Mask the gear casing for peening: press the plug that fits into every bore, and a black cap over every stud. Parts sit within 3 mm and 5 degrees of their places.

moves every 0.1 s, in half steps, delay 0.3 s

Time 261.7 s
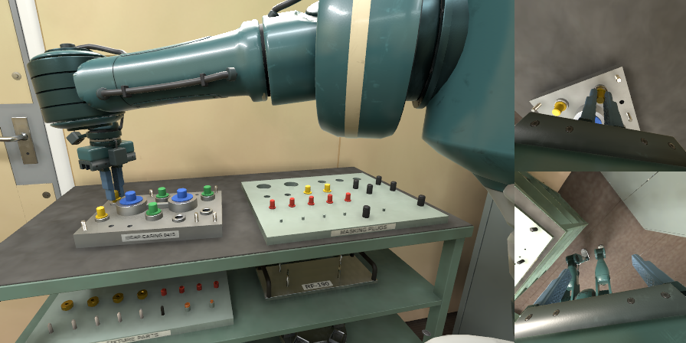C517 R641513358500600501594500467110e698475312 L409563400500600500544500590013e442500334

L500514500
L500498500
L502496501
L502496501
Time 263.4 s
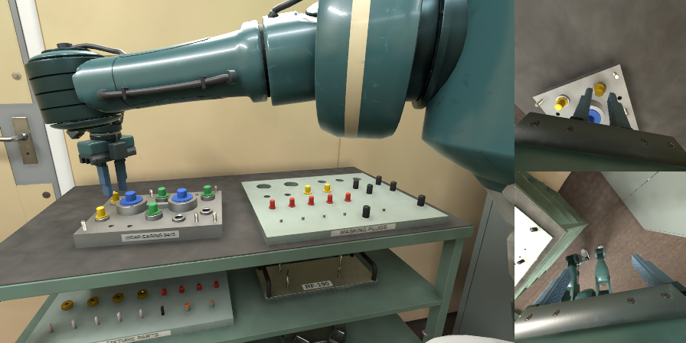C517 R641513359500600501594500467110e698475312 L412556401500600500544500590028e442500332

L606498519
L606500519e501502510
L606502519
L606500519
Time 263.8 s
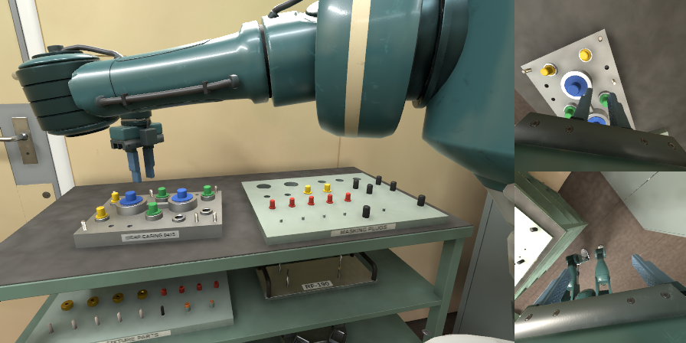C517 R641513359500600501594500467110e698475312 L431551405499600500544500590028e442500331

L605500518
L605500518
L606500519
L606500519
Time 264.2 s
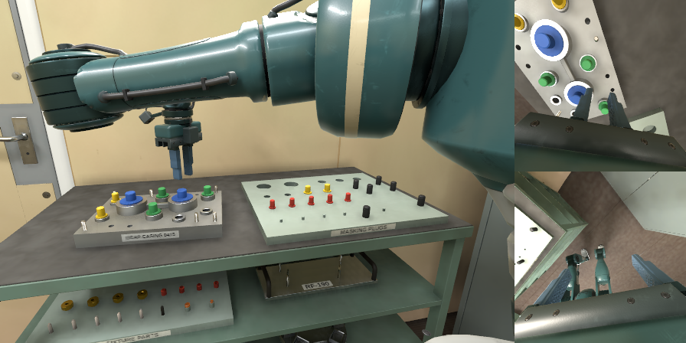C517 R641513359500600500594500467110e698475312 L454551410499600500544500590028e442498337

L604500520
L604500520
L605500518
L605500518
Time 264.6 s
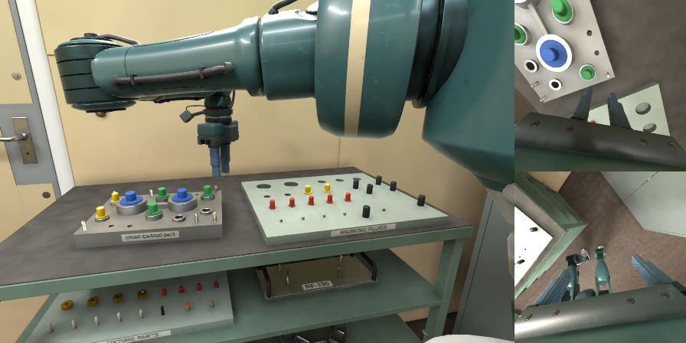C517 R641513359500600501594500467110e698475312 L477551414499600500544500590028e445493349

L605500518e543470575
L605502521e547466575
L604502520e556468576
L598510519
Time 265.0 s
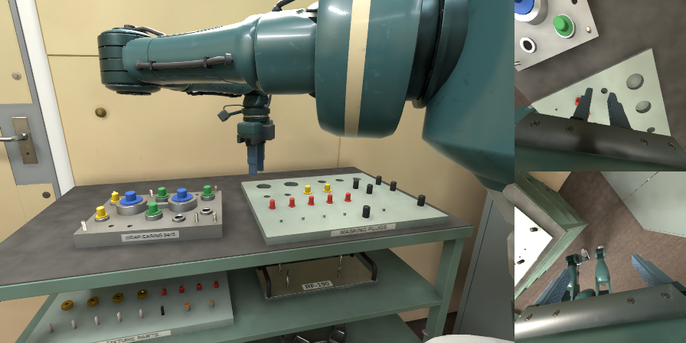C517 R641513359500600501594500467110e698474312 L500551418500600500544500590028e452487365

L590524516
L568532514
L542532508
L519524504
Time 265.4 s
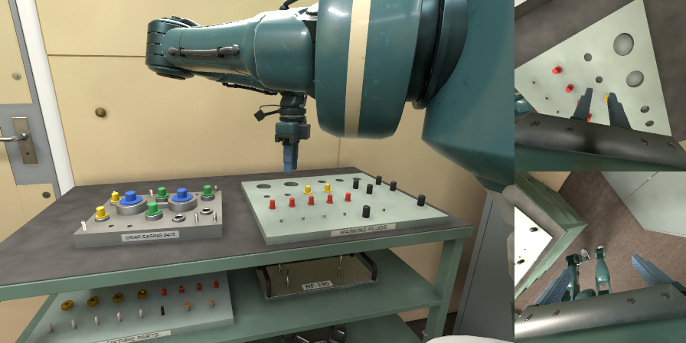C517 R641513359500600501594500467110e698475312 L521553423499600500544500590028e465482381

hold
hold
hold
hold
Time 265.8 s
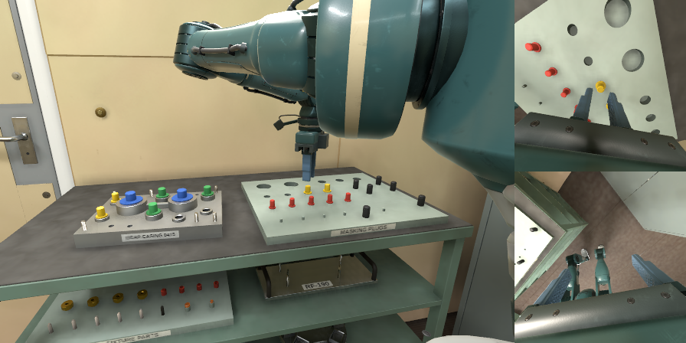C517 R641513359500600501594500467110e698475312 L529558424500600500544500590028e469483385

L500522500
L499542502
L499542502
L500530500500500500471
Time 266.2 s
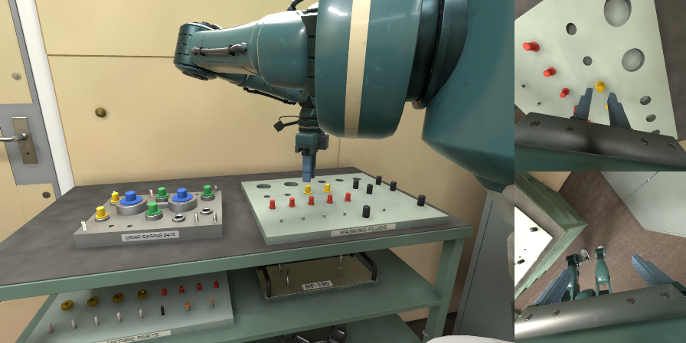C517 R641513358500600501594500467110e698475312 L529560425500600500544500590028e469483385

L501518498
L500508500
hold
hold
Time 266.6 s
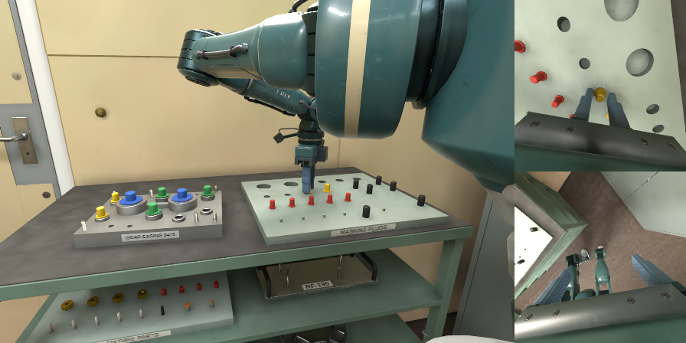C517 R641513359500600501594500467110e698475312 L529567425500600500544500590018e471485386

L500502500
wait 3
L500482500
L495462497e488480489
L477444487
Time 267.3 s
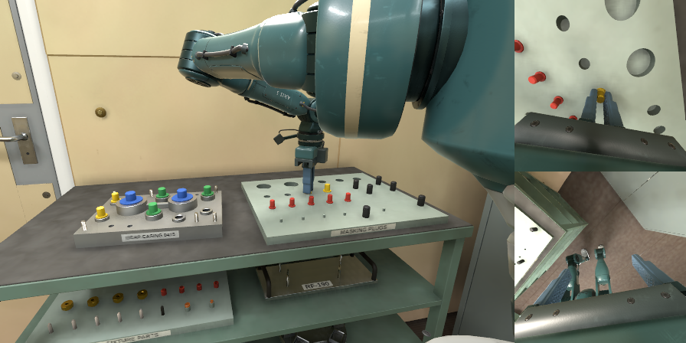C517 R641513358500600501594500467110e698475312 L529567425500600500544500590013e471486386

L453436473
L430444460
L417460453
L411476447
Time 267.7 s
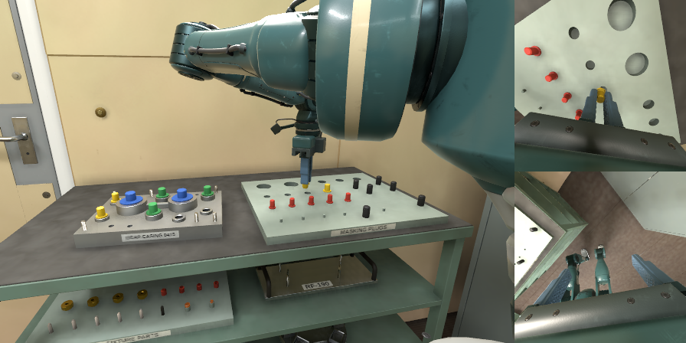C517 R641513359500600500594500467110e698475312 L524556422500600501544499590013e464482380

L407484445
L404492446
L403498447
L403502445
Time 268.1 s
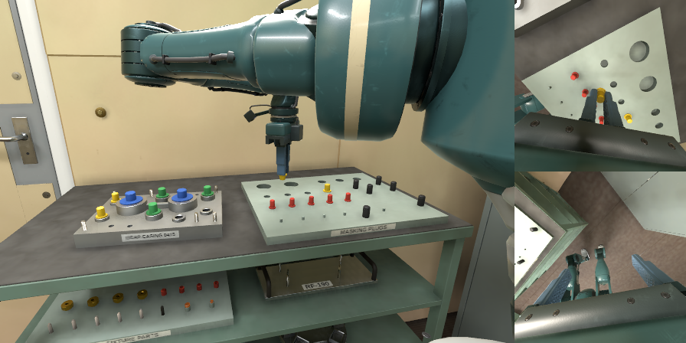C517 R641513359500600500594500467110e698475312 L506550410501600500544499590013e449489361

L404502446
L404500446
L403500445e499538396
L405502444e506536400
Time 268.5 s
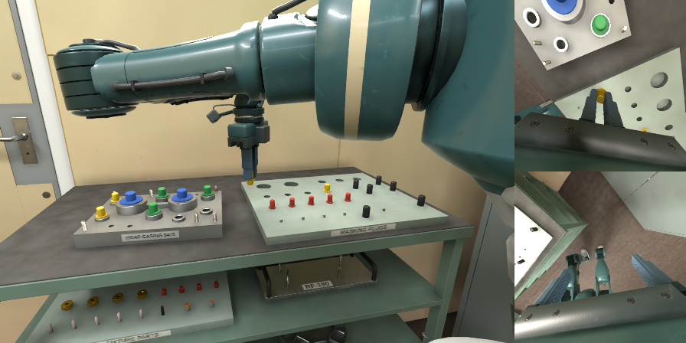C517 R641513359500600500594500467110e698475312 L486550399501600500544499590013e442499337

L406506447e509512408
L411516450e509492420
L424524456e511494433
L448530470
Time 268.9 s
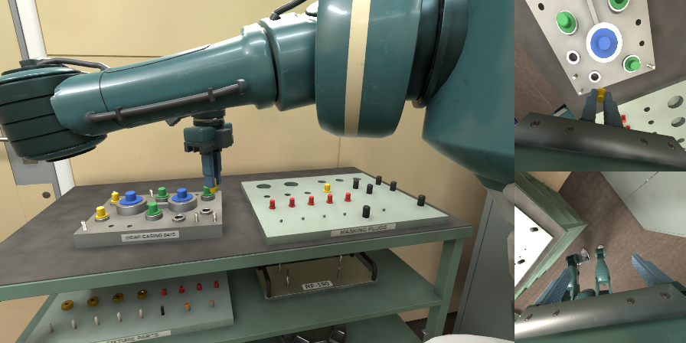C517 R641513359500600501594500467110e698475312 L465550386501600500544500590013e443505315

L472528484
L488518493
hold
hold
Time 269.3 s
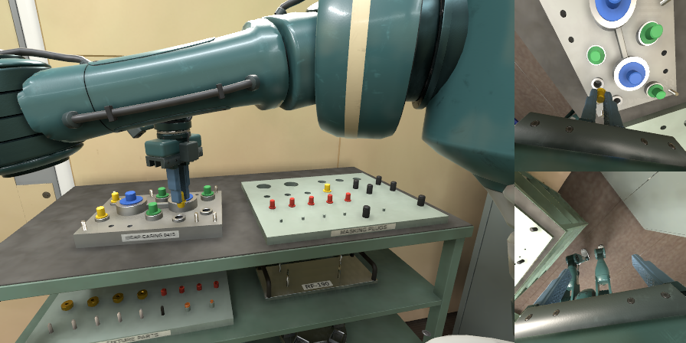C517 R641513358500600501594500467110e698475312 L454556379500600500544500590013e445504305

hold
L500508500
L500516500
L500524500
L500526500
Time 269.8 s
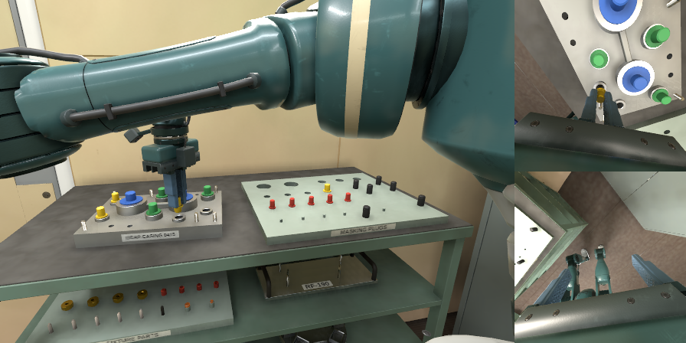C517 R641513359500600501594500467110e698475312 L453557379500600500544500590013e445504304

L500526500e502508501
L500528500e503510499
L500524500
L499526502
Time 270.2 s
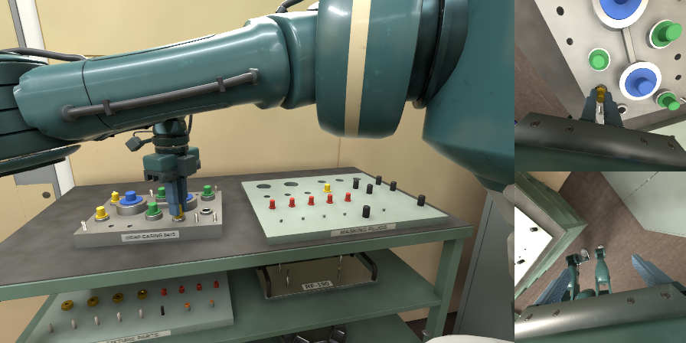C517 R641513358500600501594500467110e698475312 L453562379500600500544500590013e446505304

L499512502
L499498502
L499494502
hold
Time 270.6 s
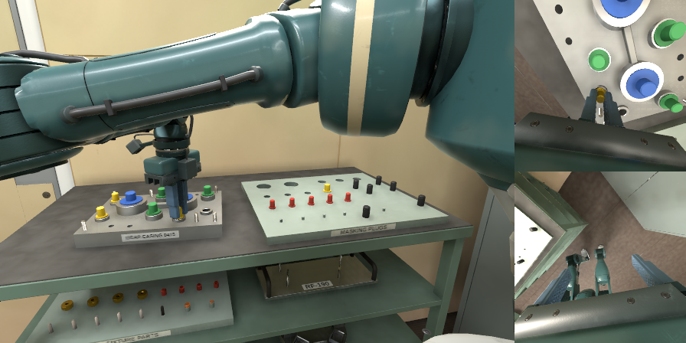C517 R641513358500600501594500467110e698475312 L453563379500600500544500590013e446505304

hold
hold
L499494502500502500515
hold
hold
